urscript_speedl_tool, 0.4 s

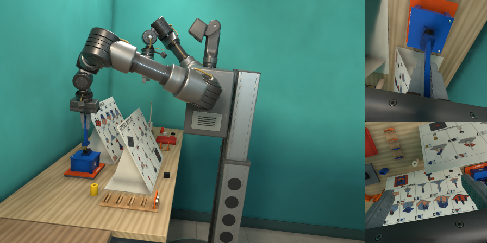R -173 133 1423, 0 100 0, -4 0 -100, 110. L -386 333 1165, 1 98 21, -100 0 4, 7. Base. Camera 546, 2 23 97, 99 -10 0

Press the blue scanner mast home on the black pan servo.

speedl(in_tool([0.000, 0.000, 0.000, 0.00, 0.00, 0.00]), a=5) # right
rq_move(0) # right
speedl(in_tool([0.002, -0.002, 0.011, 0.00, 0.00, 0.00]), a=5) # left
rq_move(255) # left
set_base([0.000, 0.000, 0.000])
